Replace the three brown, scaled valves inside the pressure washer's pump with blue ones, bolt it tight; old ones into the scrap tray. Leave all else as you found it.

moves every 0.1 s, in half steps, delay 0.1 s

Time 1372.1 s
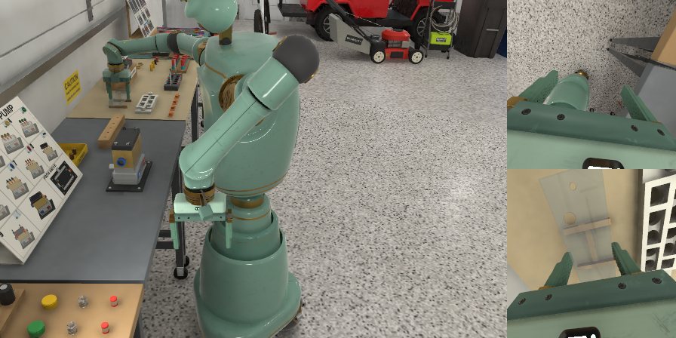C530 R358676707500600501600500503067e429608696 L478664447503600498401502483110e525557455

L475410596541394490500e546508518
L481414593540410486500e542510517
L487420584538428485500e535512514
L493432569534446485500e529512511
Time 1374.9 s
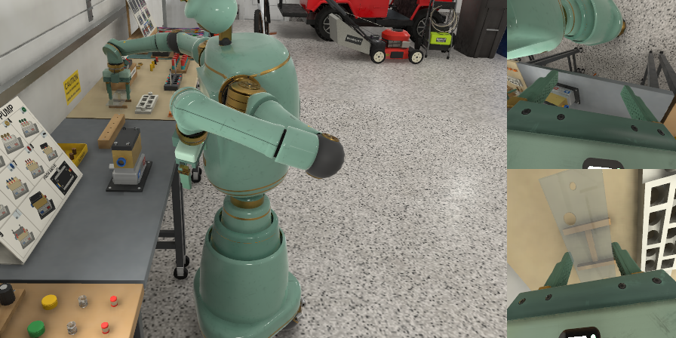C530 R358676707500600501600500503067e429607696 L471632479496589546477544413110e541605446

Re500504500 Le483534495
L500500500500502500460e483536495
R500492500 L494496503500500500460e487520494
R502484498 L487494508504496501460
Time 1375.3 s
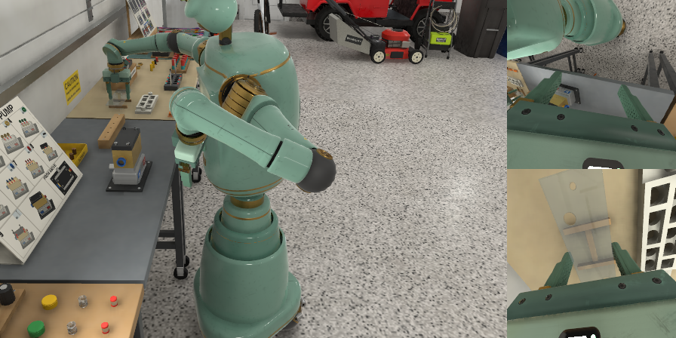C530 R358676707500600501600500503067e429607696 L470632479496589546477544413083e538614445

R501466496 L472488515511492502463
R503452495 L456484525517490503500
R502442489 L447480530519488503500
R503442483 L443478533519486505500
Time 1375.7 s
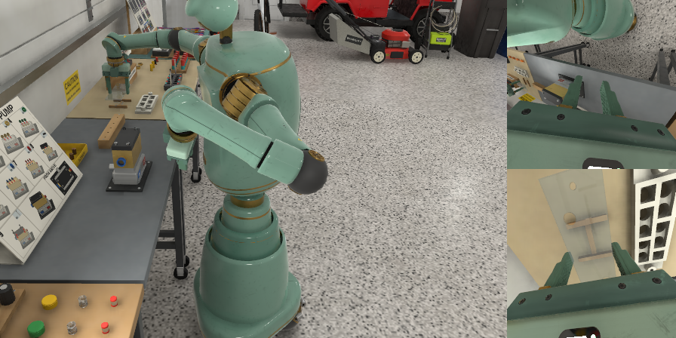C530 R358667706500600502600500503067e430605697 L463629483493584554481552416033e533613443

R501446473500496500500 L441476534522484506500
R499454464500494500500 L441474532522484506500
R498462456500492500500 L441474532522484506500
R496468448500488500500 L441474534521484504500
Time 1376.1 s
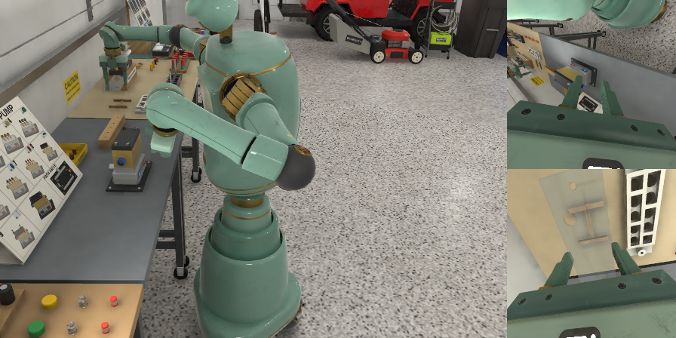C530 R358656699499600502600501506067e431602698 L450624491484575564488563423033e526609439

R495470442498488498500 L441474534521484504500
R497472442498488498500 L443472533523484506500
R497472440500488500500 L443472531523484506500
R497472440500488500500 L442474529522484506500
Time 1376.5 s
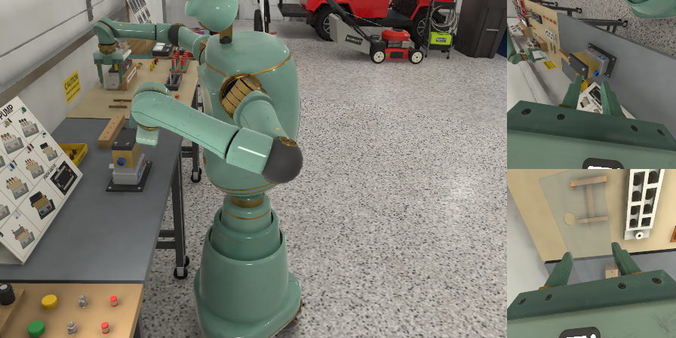C530 R357650687500600501599500516067e429601697 L437619498475563573495574433033e519604437

R497474440500488500500 L440476530522484506500
R497474440498488500500 L439474532522484506500
R497472442498490500500 L444476535522484506500
R495470442500490500500 L448480538522484506500
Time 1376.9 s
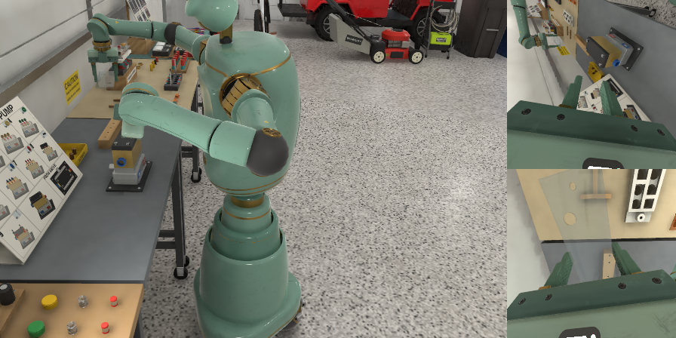C530 R356644673499600501597501524067e426599695 L424613505464551578499584445033e511599436

R495470442500488498500 L451484544521486504500
R495472442500488498500 L454486547519488505500
R495474442500488500500 L457488551517488505500
R495472442498488500500e476480478 L460490556515488503500
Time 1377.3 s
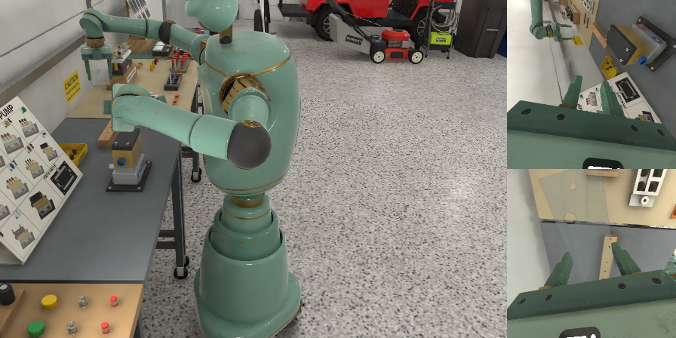C530 R355638661500600501595500533067e421597690 L413610515456538581502591458033e502595435

R497472442498488500500 L462494558513490504500e446480506
R497472443500488500500 L464496558513490504500
R499472441500488500500 L467498561515490503500
R499472439500490500500 L470500565515490503500
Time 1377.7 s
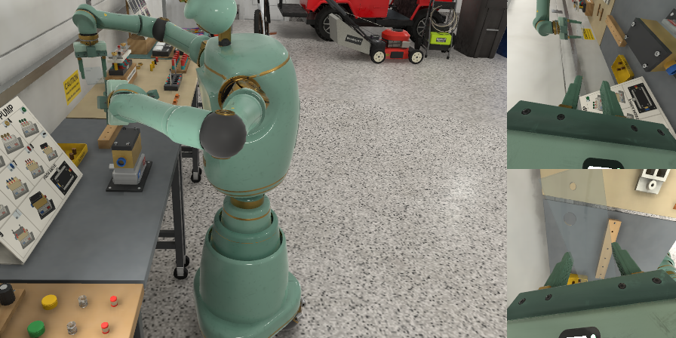C530 R354633648499600501591500541067e415594685 L405610527449530581503594467033e490590437

R497474440500490500500 L469498563515490503500
R495476442498488500500 L469496561513490504500
R497474442498488500500 L469498563513490504500
R499472443500488500500 L469496563515490503500
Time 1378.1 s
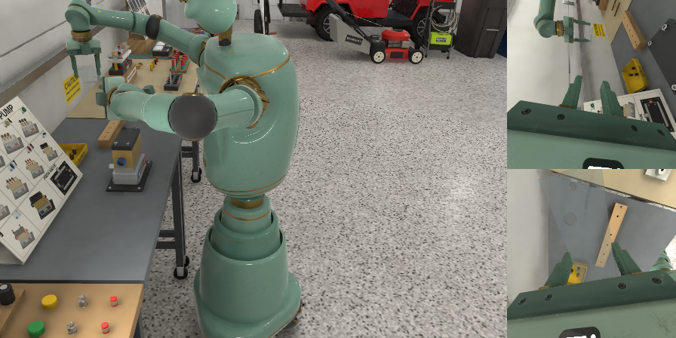C530 R353627634499600501587500549067e410590678 L398610541443521580503597477033e475584442

R499472441500488500500 L467498561515488503500
R499472439500488500500 L466498559513488504500
R499472439500488500500 L467500561513490504500
R497472442498488500500 L469500561515490503500
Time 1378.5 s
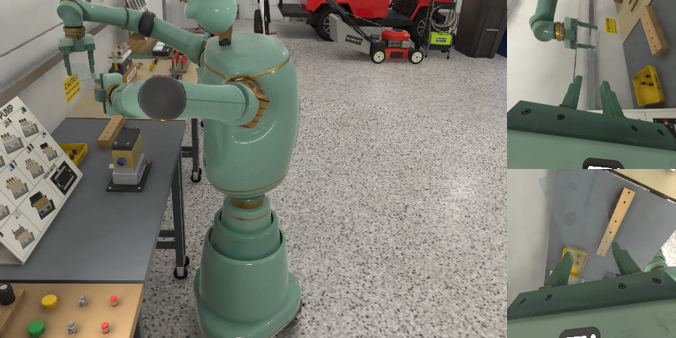C530 R353621621500600501582500557067e405586670 L390609555437512577503599487033e459579451

R499474443498490500500 L470498559515490503500
R502474445500490500500 L472498558513490504500
R512476447500488502500 L478498547511492502500
R525480448500490502500 L486498531508496500500
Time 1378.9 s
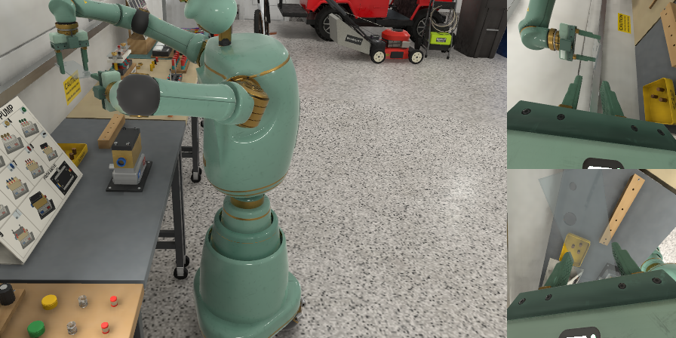C530 R352616609500600501577500563067e401582660 L384610567432503573501600497033e445582463

R534484453500492500500 L493498516504498501500
R539486456500492500500 L499498506
R534490465498492500500
R524492477
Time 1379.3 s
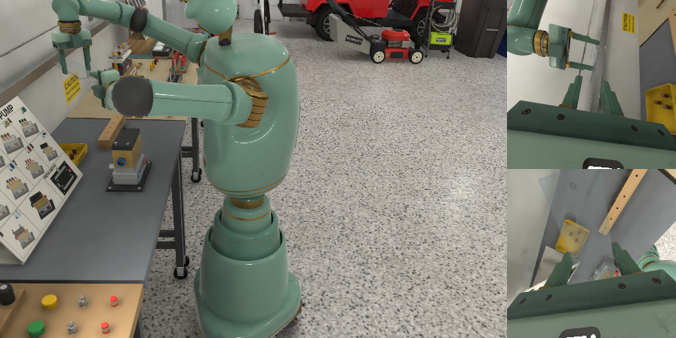C530 R359613598498600501573501568067e400579655 L382610570431501572501600499033e441584467

R512496490500498498500
hold
hold
hold
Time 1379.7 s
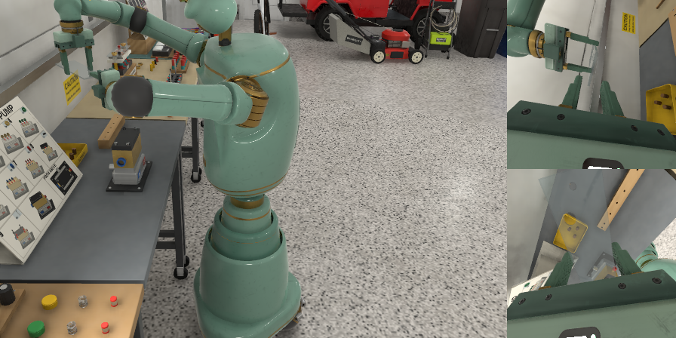C530 R362612596499600500572500570067e400579654 L382610570431501572501600500033e441584467

hold
L502498500500500500489
L498498502
L495498505
L493498507
L493498507
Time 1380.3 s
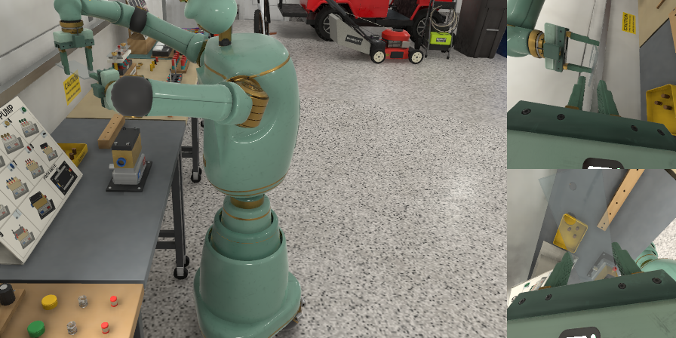C530 R362612596499600500572500570067e400579654 L381609571431501572501600500022e440584467

L493498507
L493498507
L493498507
L491498508
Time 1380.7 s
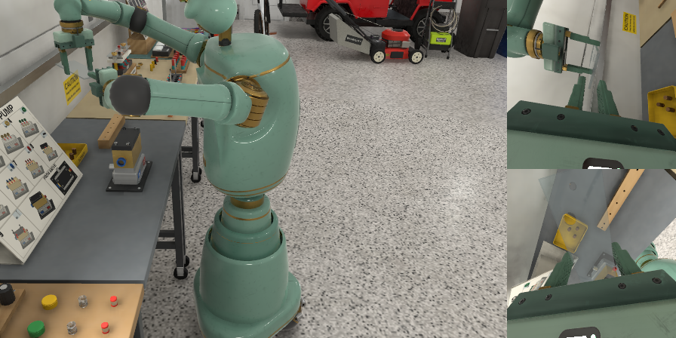C530 R362612596499600500572500570067e400579654 L380609572431501572501600500022e439584469

L491498508e494494511
L493498507
L495496507
L493498507
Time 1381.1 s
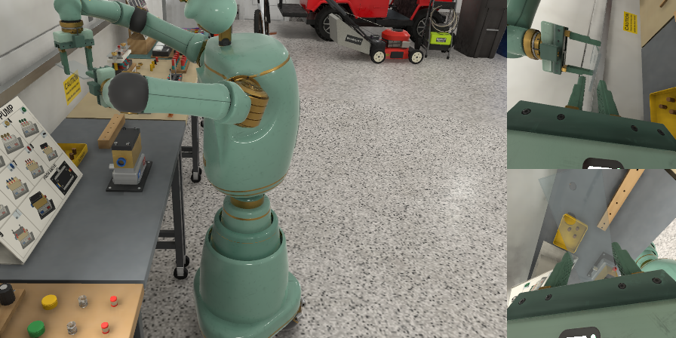C530 R361612596499600500572500570067e400579654 L378609574431501572501600500022e438583471

L493498507
L494498509
L494498509
L493500507
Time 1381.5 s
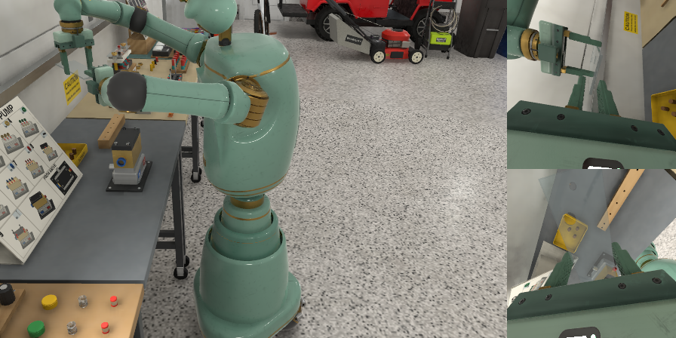C530 R361612596499600500572500570067e400579654 L376609576431501572501600500022e436583473

L493500507
L493498507
L493498507
L496498509
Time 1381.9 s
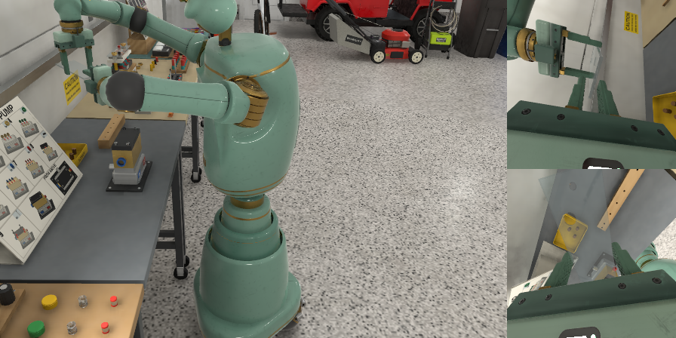C530 R361612596499600500572500570067e400579654 L374609578431501572501600500022e435584475

L497498507
hold
hold
L502502500500500500478
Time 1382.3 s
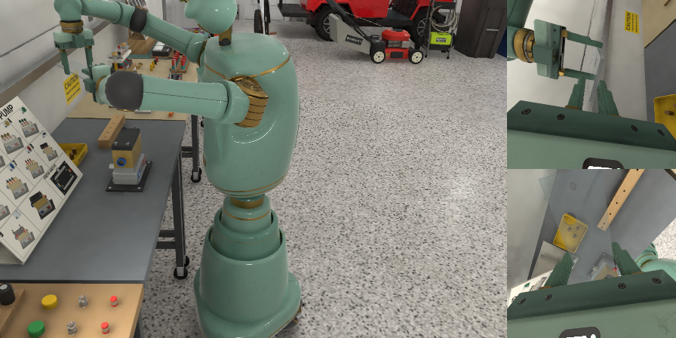C530 R361612596499600500572500570067e400579654 L373609579431501572501600500022e434584476

L502504500
hold
hold
hold
hold
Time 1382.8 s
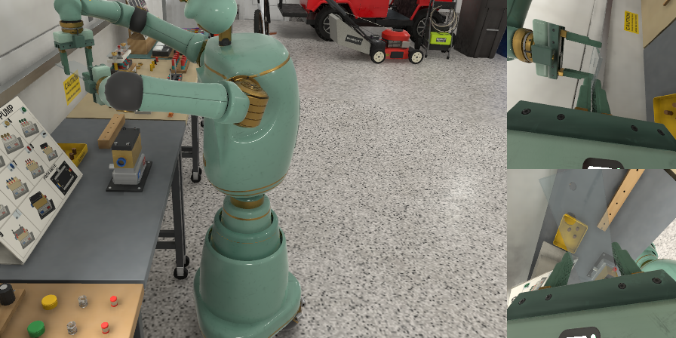C530 R362612596499600501572500570067e400579654 L373609579431501572501600499005e434584476

hold
R502498500500500500526
hold
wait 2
R502494502
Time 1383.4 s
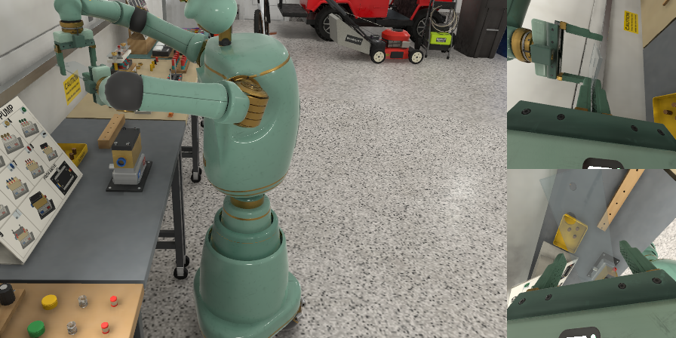C530 R362612596499600501572500570093e400579654 L373609579431501572501600499005e434584476

R500488502
R498476502
R496462503
R493450507
